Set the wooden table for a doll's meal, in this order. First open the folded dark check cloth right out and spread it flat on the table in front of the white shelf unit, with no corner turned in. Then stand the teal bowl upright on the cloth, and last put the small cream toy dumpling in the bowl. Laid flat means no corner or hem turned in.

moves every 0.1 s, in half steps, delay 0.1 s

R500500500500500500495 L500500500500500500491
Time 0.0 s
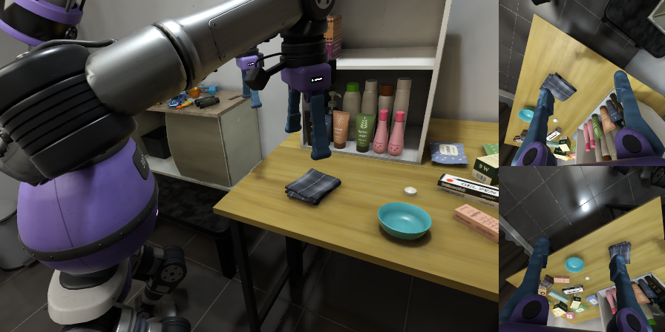C529 R519555365500600500476500597100e457517317 L495565465500600500475500597100e441522523

R500510512500512498500 L492508510500488500500
R499526532498532496487 L477520527500468500478
R500542554498556494500 L462530542500450500500
R499554572498574490492 L456536550500438500488
R499560578496584488500e525490537 L452540552500432500500e463506565
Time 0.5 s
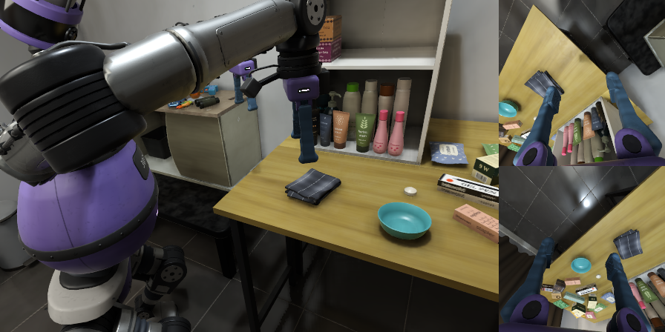C529 R519563376505600498514501599079e461517320 L487571473501600500444500583066e437524534

R499562580496588488492e528486547 L450540554500430502487e459504564
R499562582501588486500e532490555 L450540554500428502500
R497564582501588486492 L452540554500428502488
R499564582503588484500 L452540554500430500500
R499566584505588482492 L452540554500430500491
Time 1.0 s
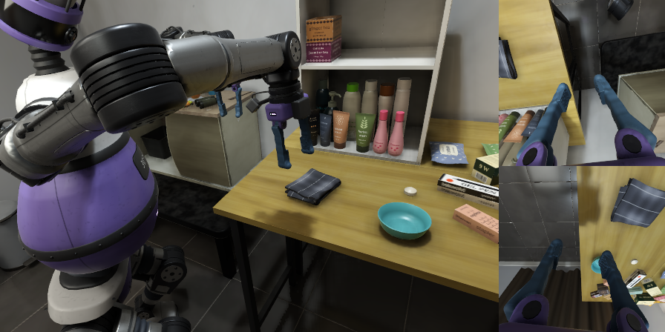C529 R518581398512599489583496556063e470515337 L474582487501600500404500529041e425527551

R499566584505588482500 L456536548500436502500
R499564584505588480492e528504593 L462530540500448502500e458506536
R499564582507588478500e522506595 L475520527500466500500
R497562580507586476492 L490508512500486500500
R499562578507586474500
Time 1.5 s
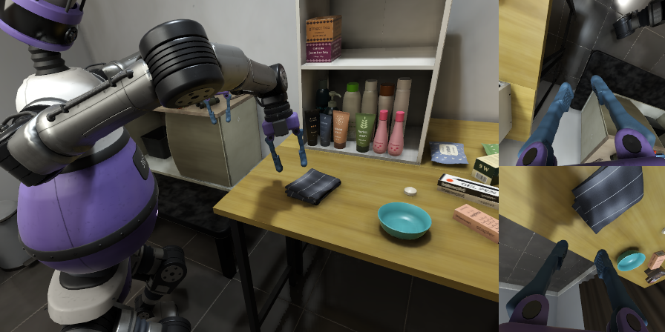C529 R517599421518596480594477476038e477518363 L465589496500600500401500489032e415529559

R499562578507584474495
R497552568507572478500 L500500500500500500500
R498542554507556482500
R501526534504536488500 L500498500
R499510514
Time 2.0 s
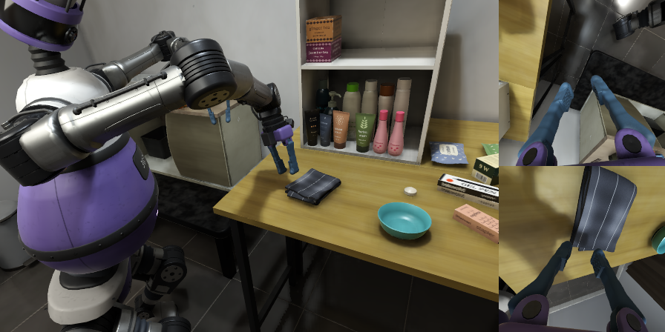C529 R517612438521594473559466427033e478527385 L465589496500600500401500489032e415529559

hold
hold
R502500500500500500500
hold
R500504500
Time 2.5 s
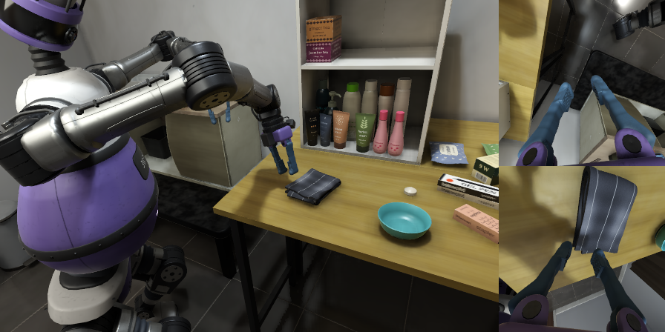C529 R517612438521594473558466426033e478527385 L465589496500600500401500489032e415529559

R500518496500502500500
R502532492500504500500
R504540492500504500500
R502540494500504500500
R500534496
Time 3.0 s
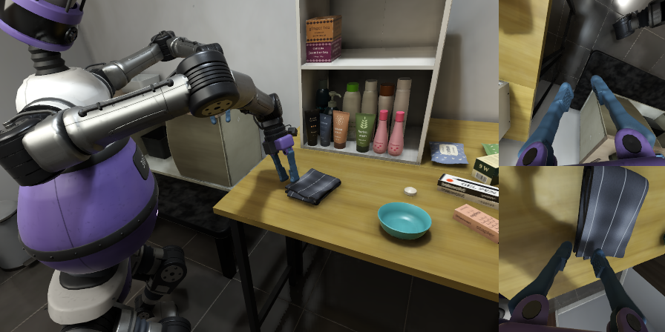C529 R517620437520594472556466425033e479532386 L465589496500600500401500489032e415529559

R500526498500500500492
R502514498
R502504498500500500483
R504498496
R504496494502500500490
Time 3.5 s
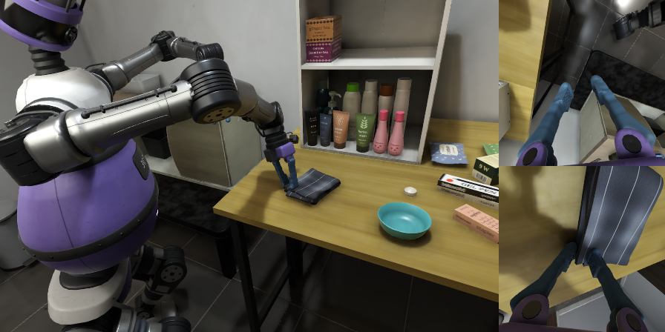C529 R518624436520594472556466425016e479534386 L465589496500600500401500489032e415529559

R506496492
R506498492500500500495
R504498492500500500495
R504496492
R504496494
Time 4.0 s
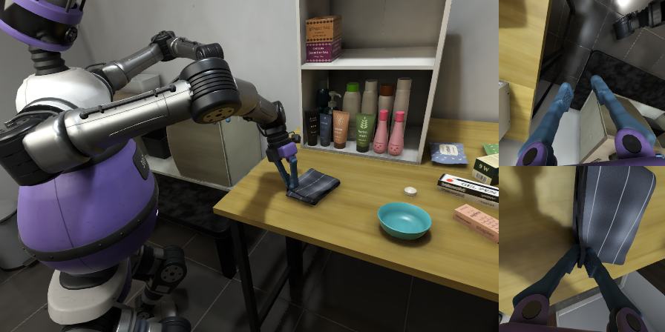C529 R519623434520594473556466424002e480533384 L465589496500600500401500489032e415529559

R504498496
hold
hold
R500496500 L504502496
R500476502502492504500 L519508481500494500500
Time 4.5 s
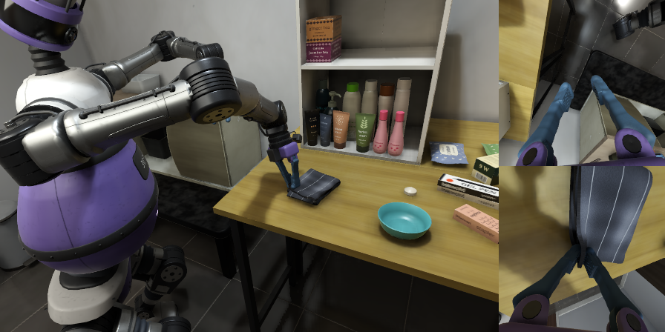C529 R520622433520594473556466424002e480533383 L466589496500600500401500489032e416529559

R504452504506484510500 L536516461500488500500
R514432503507474514500 L554524440500484500500
R526424499509464518500 L567528427500480500500
R548426490513458519500 L573532419500478500500
R565434483513452519500 L575532417500478498500e568512411
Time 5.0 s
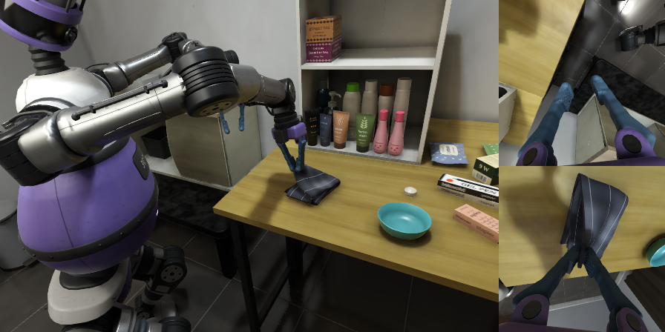C529 R526604433513598485578481441002e480528375 L481596480499600500404499473032e433532543

R573442481513448517500 L575532417500478498500e560516408
R573448481513450515500 L575532417500476498500e554522402
R565456483512458512500 L577532417498476498500e548526396
R549466486510466510500 L577532417498478498500e541530390
R526482493504480506500 L575532419500478498500e531534381
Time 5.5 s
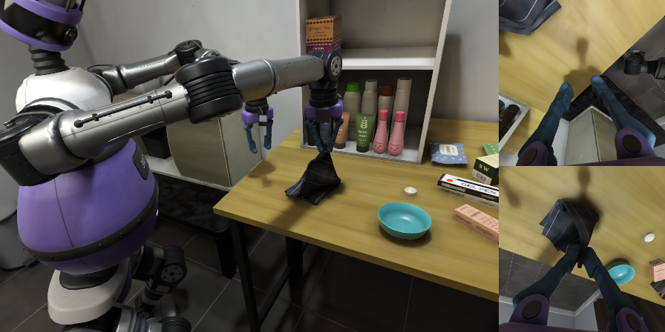C529 R544591428502600500597498477002e480532378 L502604457499600500412499453032e448538514

R508494498 L571530423500478496500e523538377
L559524436500482496500e510536390
R500498500500500498500 L544518452500488498500e500528404
L525510473500494498500e498516444
Le499504486
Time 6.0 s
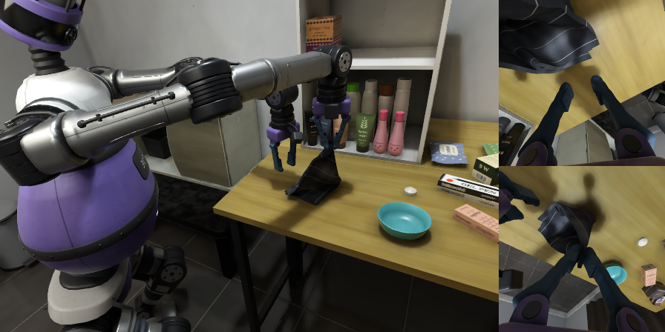C529 R545590428502600501598499480002e480532379 L516611442499600500419499441032e450547487

hold
hold
hold
hold
L500518498498496498500
L500536494496492498500
